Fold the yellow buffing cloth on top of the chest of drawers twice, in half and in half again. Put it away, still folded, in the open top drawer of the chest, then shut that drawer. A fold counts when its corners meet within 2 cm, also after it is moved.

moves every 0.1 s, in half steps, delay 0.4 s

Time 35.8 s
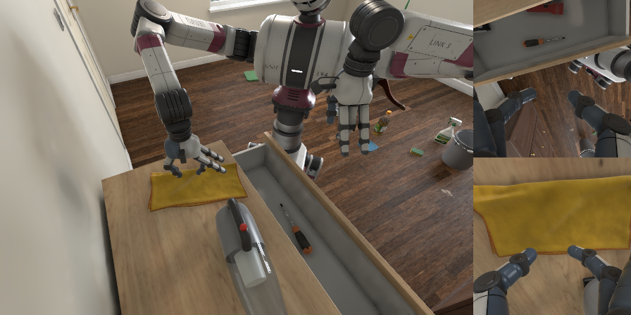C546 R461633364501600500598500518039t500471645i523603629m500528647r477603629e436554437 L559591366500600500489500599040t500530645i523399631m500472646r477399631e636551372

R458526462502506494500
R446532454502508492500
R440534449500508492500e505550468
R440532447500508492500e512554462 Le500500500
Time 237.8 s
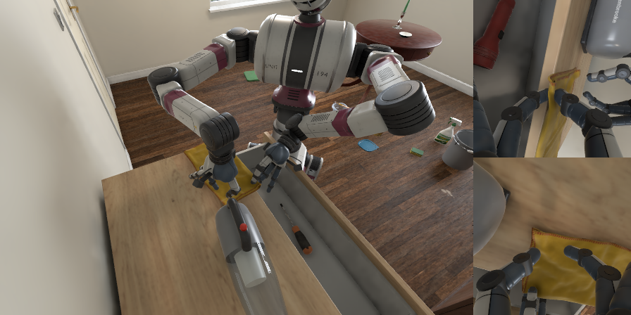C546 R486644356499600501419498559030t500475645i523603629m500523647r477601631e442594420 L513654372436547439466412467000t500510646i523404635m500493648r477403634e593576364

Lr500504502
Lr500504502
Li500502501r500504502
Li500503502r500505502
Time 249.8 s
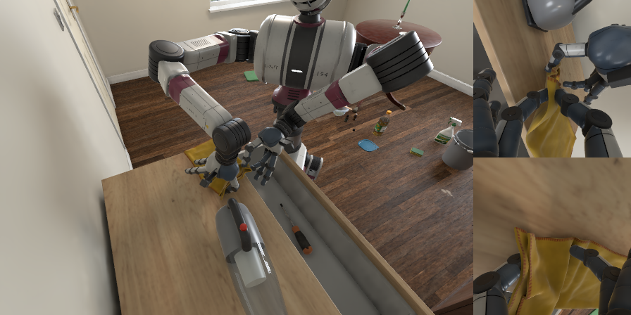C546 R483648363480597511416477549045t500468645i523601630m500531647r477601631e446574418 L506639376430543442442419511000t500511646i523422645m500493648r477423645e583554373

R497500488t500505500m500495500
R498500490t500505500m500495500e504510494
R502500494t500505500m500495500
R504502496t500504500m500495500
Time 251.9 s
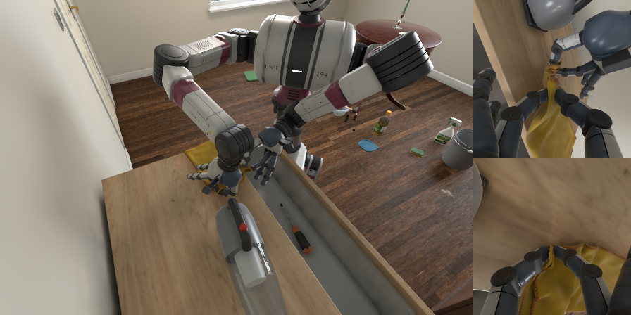C546 R484648359480597511416477549000t500488646i523601630m500506649r477600632e450576415 L506639376430543442442419511000t500511646i523422645m500493648r477423645e584554373

R483456523494502490500i500493505r500494505 L495472520479524485500
R481452527493502488500i500493505r500493505e454484542 L495470522477528483500
R481452529493504488500i500493504r500493505 L493470524473530481500
R479456531493504488500 L491472526471532481500
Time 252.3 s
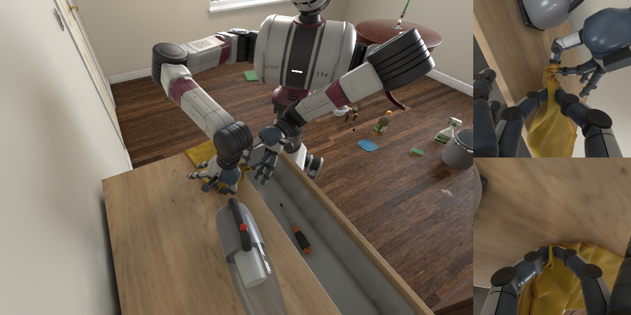C546 R484646360482598511416479550000t500488646i523596635m500506648r477597634e449575416 L506637377429542444441421517000t500511646i523422645m500493648r477423645e584553374

R477462533493504488500i500496502r500496503 L489476528469534483500e488452542
R477466535493506488500i500495503r500499501 L489478528467534485500
R478470537493508488500i500494503r500501499 L487482527467534485500
R476474537493506488500r500501499 L485484527467534485500
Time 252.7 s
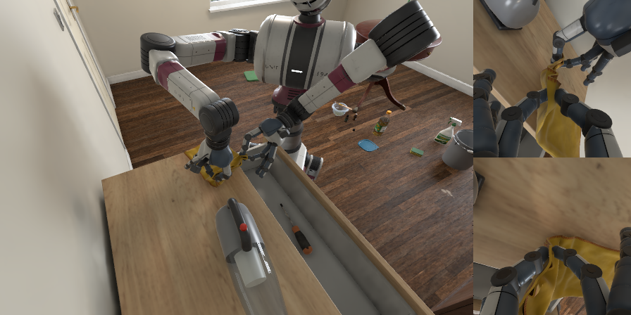C546 R480636365490599505415489552000t500488646i523587641m500506648r477590640e440571425 L505631382423542452438435543000t500511646i523422645m500493648r477423645e583542380

R477478535493506488500e462510556 L487486527467534485500
R477480535493506486500i500497501 L487488527467534485500
R479486535493506486500 L485492527467534485500
R479492535493506488500 L485496527467534487500
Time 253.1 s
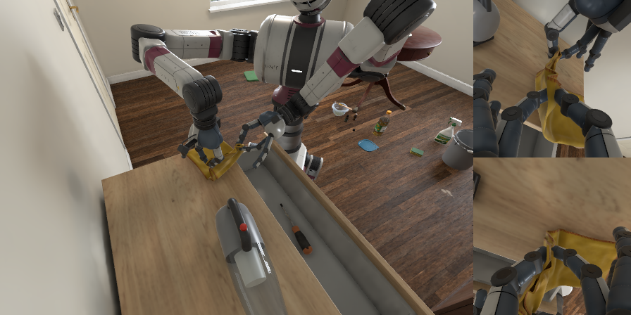C546 R475629373499600499417500556000t500488646i523581644m500506648r477587642e430568436 L502627388417540462446456572000t500511646i523422645m500493648r477423645e580533389

R479500533492508490500 L485504527466534493500e484502507
R479506533492510490500 L485510525464534498500e485520487
R481512531492510490500 L485516525464534500500t500482491m500527485e487532473
R483518531492508490500 L485520525464534502500t500479489m500531481e494540462
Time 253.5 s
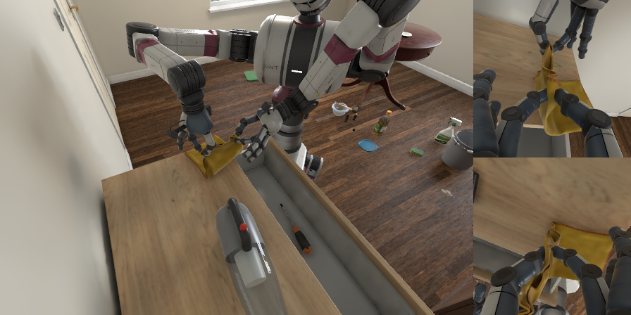C546 R471625380509599492420512559000t500488646i523578645m500506648r477584643e422570449 L499624394413541473463482591000t500511646i523422645m500493648r477423645e578527397

R483520531490508490500 L485522525464534502500t500477487m500534478e498544456
R483524531490508490500 L485524525464534502500t500474485m500538474e498544460
R483526531490508490500 L485524525462534500500t500472483m500541471e493538472
R483526531492510490500 L485524525462532500500t500469481m500543467e491530480
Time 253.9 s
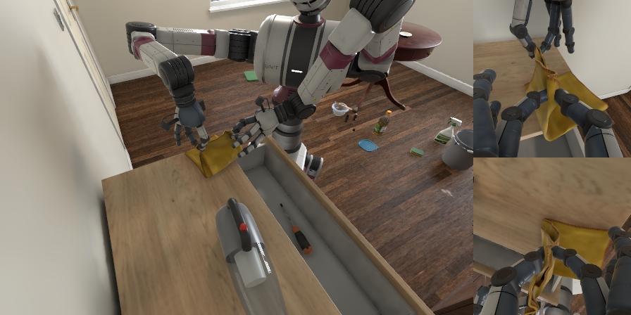C546 R467627387516598485426522564000t500488646i523577645m500506648r477584643e417574462 L495627400408537485487509599000t500511646i523422645m500493648r477423645e574530396

R483524531492510490500 L483524525464534502500e489530484
R483524529490508490500 L485526525466534501500e493532482
R483522525490506490500 L487522521468530501500e501528480
R487518523494506492500 L489516518474524501500e503524482
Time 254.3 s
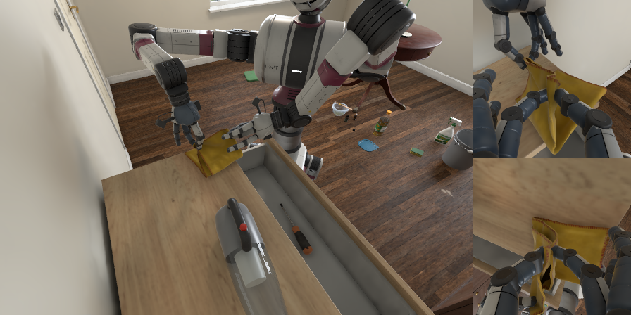C546 R463633395523594476433533566000t500488646i523577645m500506648r477584643e414581479 L492632407406533500514539591000t500510646i523422645m500494648r477423645e573540388

R493510514 L494510512484514501500t500474486i500501500m500537475r500501501e500514490
Lt500480490i500503501m500530483r500503502e502506494
R500500500500500500500 Lt500483492m500525487r500502501
Li500501500r500501500
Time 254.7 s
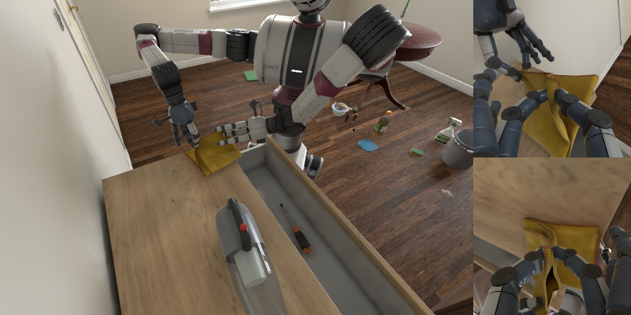C546 R460637400527591470439541567000t500488646i523577645m500506648r477584643e413584490 L489637412407534512530557576000t500510646i523422645m500494648r477423645e572545385

R500500500 Li500499499r500499499
Lt500483492i500498499e531522467
Le561554436
Lr500499500e573570429
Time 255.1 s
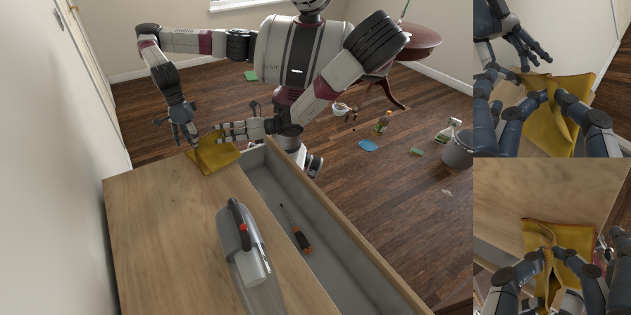C546 R459638401528591469440542568000t500488646i523577645m500506648r477584643e414585493 L488637413407534514533561572000t500511646i523425646m500494648r477425646e572547383

Li500499500e573576437
Le566578449
Le560580458
L500498500500500500500e553582468
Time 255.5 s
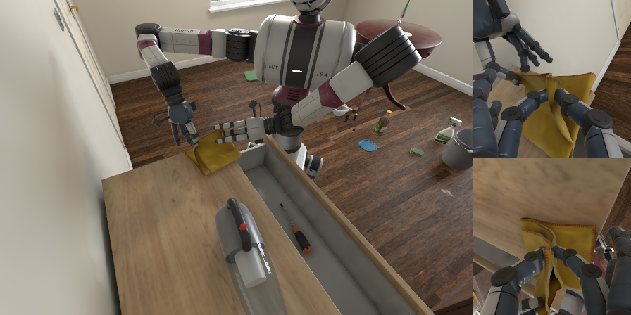C546 R459638401528591469440542568000t500488646i523577645m500506648r477584643e414585493 L488637412407534514533561572000t500511646i523423645m500494648r477424645e578552377

Le547582476
Le545578482
R496504502 L498502502496502502500e528562489
R490510506 L494502506488502501500e500526498
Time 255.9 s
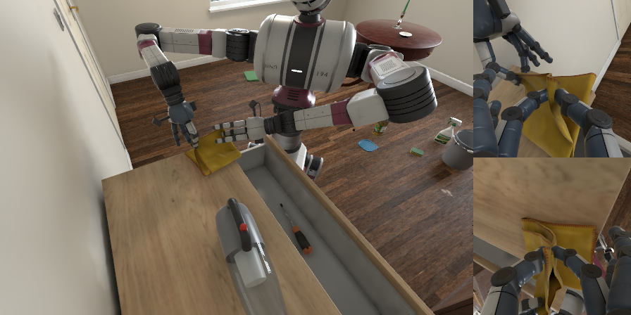C546 R459638401528591469440542568000t500488646i523577645m500506648r477584643e414585493 L488638413407534514533561572000t500511646i523422645m500494648r477423645e591569365

R484518511502500502500 L484504511480502501500
R477524515504500504500 L475510519474502503500
R475528513 L471516523470502503500
R478532507 L467516525468502503500
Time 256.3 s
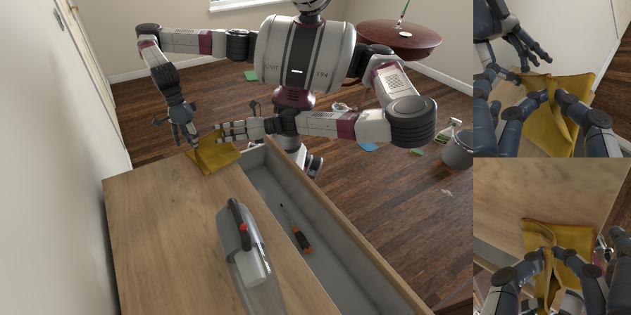C546 R459638401528591469440542568000t500488646i523577645m500506648r477584643e414585493 L488638413407534513533562571000t500511646i523422645m500494648r477423645e600584361

R480534503 L465516525466502503500
R484532501 L467514523470502503500
R490526502 L475512515474500501500
R494518502 L486508509478500499500
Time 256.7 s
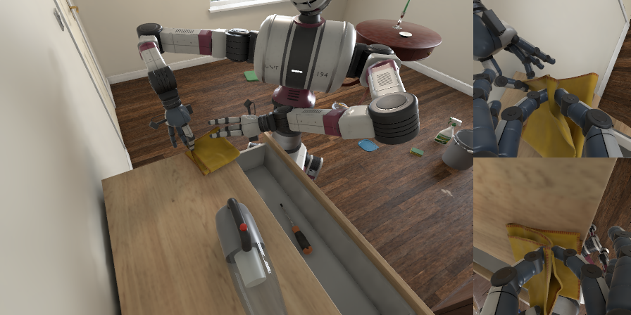C546 R454644404526592470439540569000t500488646i523577645m500506648r477584643e414587497 L482640417406535507533577554000t500511646i523422645m500494648r477423645e587582365

R496512502 L490504508482500499500
L496504504488500499500
R500504500 L500502504492500500500
R504502502 L502500504494498500500
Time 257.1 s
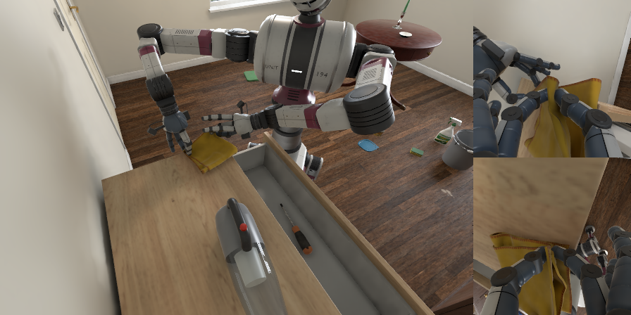C546 R451650404526592470439540569000t500488646i523577645m500506648r477584643e414588497 L476643421406534501532587537000t500510646i523422645m500493648r477423645e575579370

R506500504 L502502504494498500500
R504500506 L504502506
R504500506 L506502506496500500500
R506500506 L506502506496502500500
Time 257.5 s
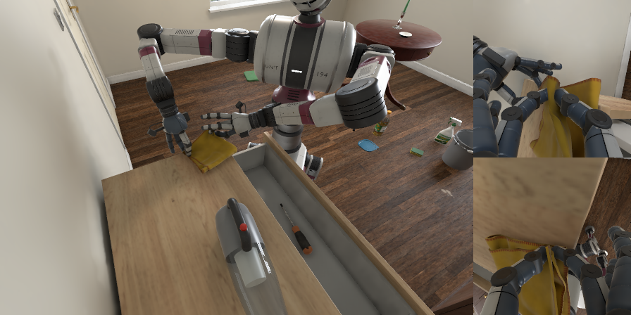C546 R451651404526592470439540569000t500488646i523577645m500506648r477584643e414588497 L476643422406535499532589531000t500510646i523422645m500493648r477423645e572578372

R504498504 L504502506496502500500
R502494502 L504502506
R502492504 L504504506
R504492506 L504504506
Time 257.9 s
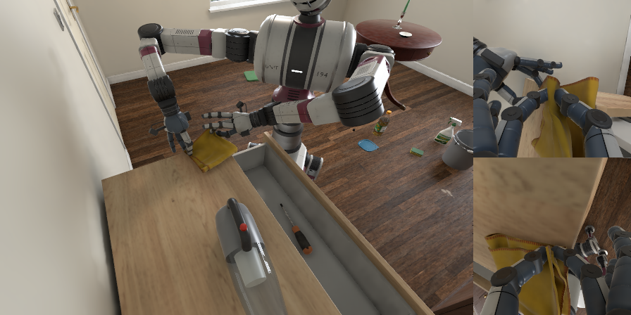C546 R452651406526592470439540569000t500488646i523577645m500506648r477584643e414588499 L477644423406535497532590528000t500510646i523422645m500493648r477423645e570577373

R504494506 L504504506
R504496506 L504504506
hold
hold
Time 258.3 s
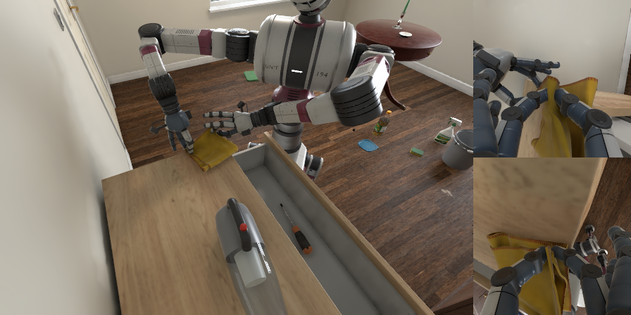C546 R453650406526592470439540569000t500488646i523577645m500506648r477584643e414588499 L477644424406535497533591527000t500510646i523422645m500493648r477423645e569577373

R500500500 L500500500
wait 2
Lt500485493i500498499m500522488r500498499
L500498502t500495496i500489494m500510494r500489494
L500496502t500506498i500480488m500494497r500483490
L500494500t500511499i500482489m500487499r500482489
L502496500500502500500t500512500i500487491m500485500r500484489
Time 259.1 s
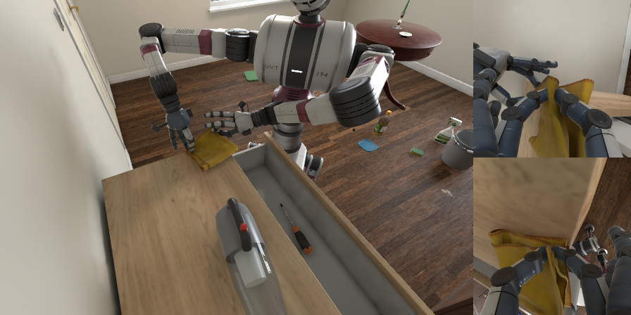C546 R453649407526592470439540569000t500488646i523577645m500506648r477584643e415588500 L478645425406535497533591527000t500510646i523422645m500493648r477423645e569578373

L506496502500504500500t500508500i500492494m500490500
L510496506500506500500t500503500m500496500
L512496508500508500500r500498498
L514498511500512500500i500498498
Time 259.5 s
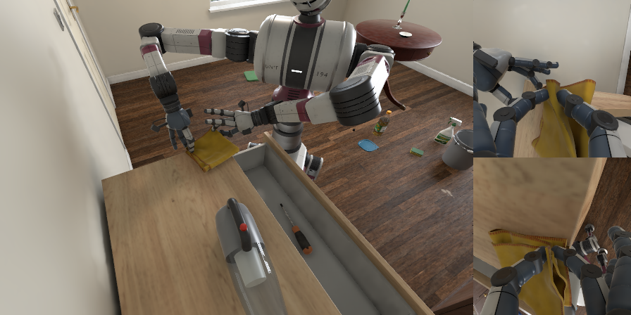C546 R453649407526592470439540569000t500488646i523577645m500506648r477584643e415588500 L478644425406535498533591527017t500519645i523401633m500484647r477402633e569577373

L518500511500514500500
L521500513500514500500r500498498
L523500513500514500500
L526496511502514498500i500497497
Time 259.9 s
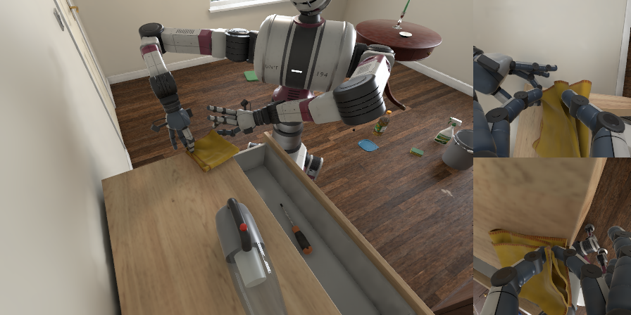C546 R453649407526592470439540569000t500488646i523577645m500506648r477584643e415588500 L481643427406534503534591525024t500522645i523399631m500480646r477399630e571576372

L528492509504512496500e533492485
L532488505506510494500
L534484503506508494500
L532478499506504492500
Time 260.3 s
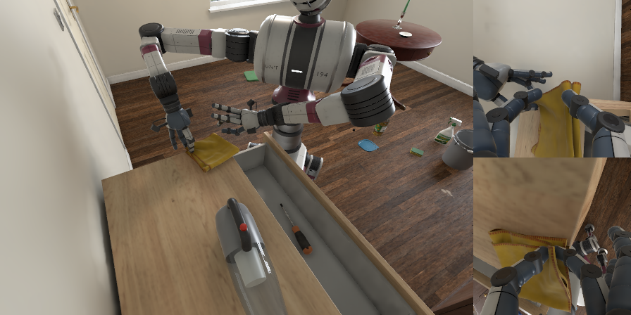C546 R453649407526592470439540569000t500488646i523577645m500506648r477584643e415588500 L486643430407535513537590521024t500522645i523399631m500480647r477399631e576575370

L526474497506502490500
L520478495508500490500
L514484497508498492500
L508490498
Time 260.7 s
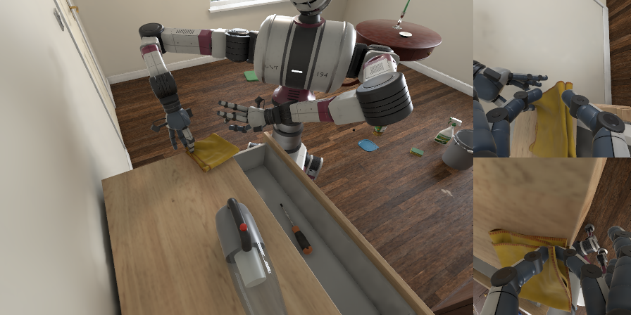C546 R453649407526592470439540569000t500488646i523577645m500506648r477584643e415588500 L492640431409538519541588523024t500522645i523399631m500480647r477399631e582573368

L502496500
hold
hold
hold
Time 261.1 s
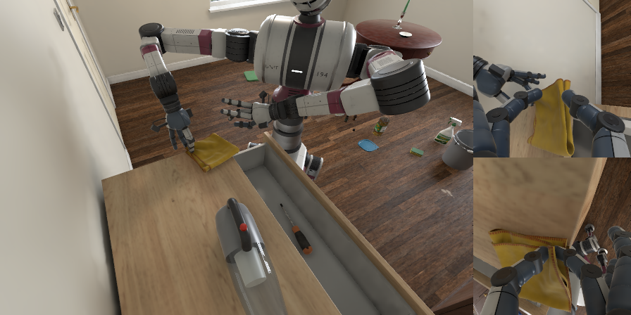C546 R453649407526592470439540569000t500488646i523577645m500506648r477584643e415588500 L496636430412542521547584528024t500522645i523399631m500480647r477399631e587565368

R500498502i500501500m500474486
R498496502t500509495i500507497m500485491r500508495
R498496502t500493498i500516491m500507497r500514490
R498496500t500482499i500517490m500522498r500512492
R498494502t500480500i500515490m500525500r500512490
R498494502t500485500i500511491m500518500
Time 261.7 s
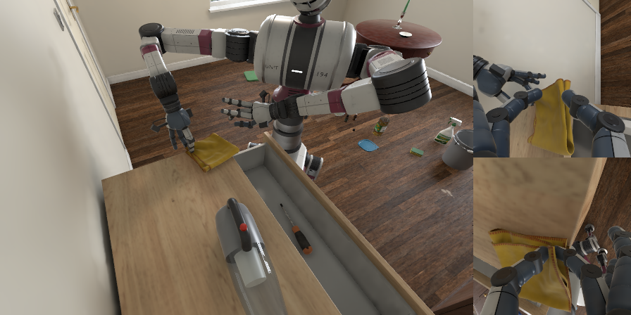C546 R453649407526592470439540569000t500488646i523578645m500506648r477584643e415588501 L496636430412542521547584528024t500522645i523399631m500480647r477399631e587564368

R498496504t500493500m500507500
R498498504
R496498504i500504496
Ri500504496
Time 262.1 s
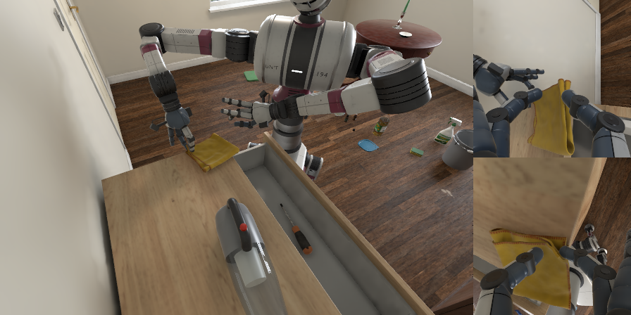C546 R453648408526592470439540569028t500476645i523596635m500522646r477597634e415588501 L496636430412542521547584528024t500522645i523399631m500480647r477399631e587564368

R496498502
R496498504
R496496504
R498496504i500504496
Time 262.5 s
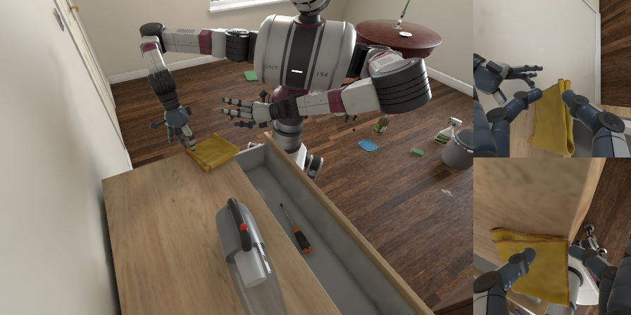C546 R452647409526592470439540569042t500469645i523599633m500529646r477602629e415588502 L496636430412542521547584527024t500522645i523399631m500480647r477399631e587564368

R498494502
R498492502
R498490500
R500490500i500504496
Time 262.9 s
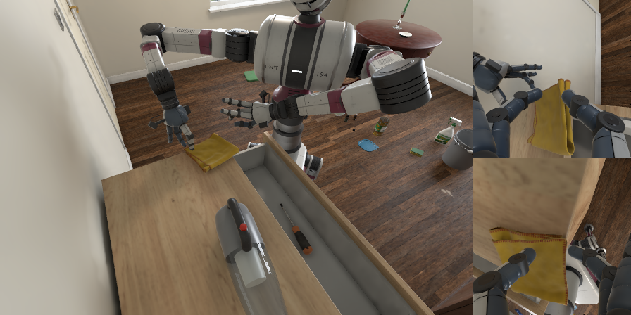C546 R452647409526592470439540569042t500469645i523598633m500529646r477602629e415588503 L496636430412542521547584527024t500522645i523399631m500480647r477399631e587564368

R500494500
hold
hold
Rt500498501i500503498m500502501r500499501
